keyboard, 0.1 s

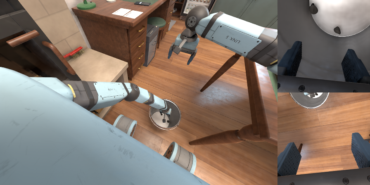R 219 317 426, 0 100 0, -88 0 47, 94. L 266 886 329, 25 97 5, -88 20 43, 75. Camera 1061, 0 84 54, 100 0 0

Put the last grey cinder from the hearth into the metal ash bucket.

L> a4 r22 w3 j1
